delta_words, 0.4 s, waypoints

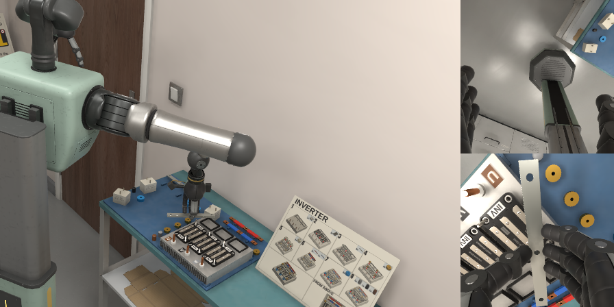R 12 1113 1508, 0 100 2, -16 -2 99, 10, tips 0 -15 143, 23 13 146, 0 13 146, -23 13 146. L -524 692 1795, 0 100 0, 94 0 -33, 126, tips 0 76 145, 23 -74 147, 0 -74 147, -23 -74 147. Base. Camera 1239, 7 49 87, 99 -14 0

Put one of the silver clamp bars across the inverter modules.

R right 26 up 9 near 82 tipaway 1 cw 34 close 10t500522488i500486494m500487495r500487495 L tipaway 0 B500500500
